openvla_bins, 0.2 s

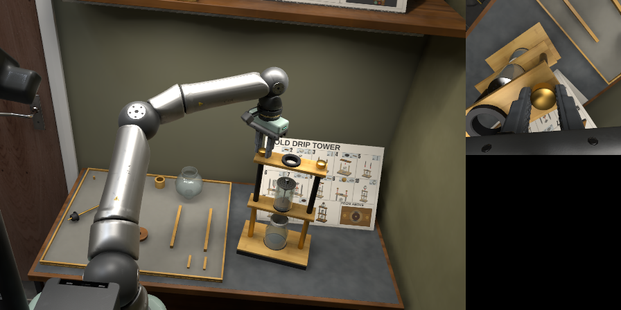R 88 -12 1313, -8 81 59, -74 -44 50, 27. Base. Camera 1910, 8 -81 -59

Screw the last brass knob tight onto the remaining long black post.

128 128 128 128 128 128 97 128 128 128
